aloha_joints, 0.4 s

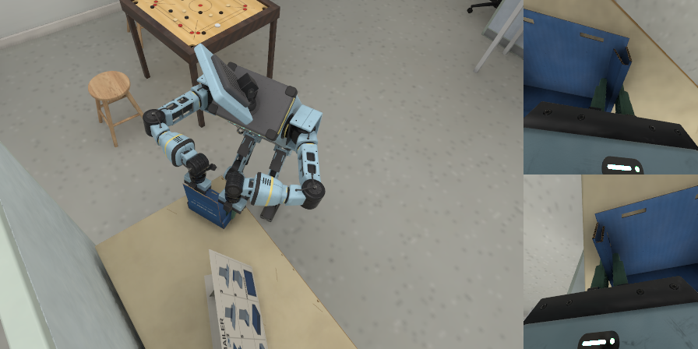R joints 133 18 -89 95 88 -91 80, 539 -36 872, 17 -1 -98, 4 100 0, 9. L joints 127 35 -81 103 -95 94 -115, 548 141 877, 17 -3 -98, 4 100 -2, 16. Torso joints 279. Base. Camera 1119 544 2251, -50 -23 -83, -48 88 4
[2.220, 0.607, -1.420, 1.798, -1.651, 1.644, -2.000, 0.15, 2.319, 0.315, -1.560, 1.662, 1.535, -1.583, 1.389, 0.08, 0.279, 0.000, 0.000, 0.000]

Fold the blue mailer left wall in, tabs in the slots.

[2.222, 0.603, -1.429, 1.792, -1.659, 1.654, -2.004, 0.06, 2.316, 0.314, -1.562, 1.661, 1.533, -1.582, 1.388, 0.00, 0.279, 0.000, 0.000, 0.000]
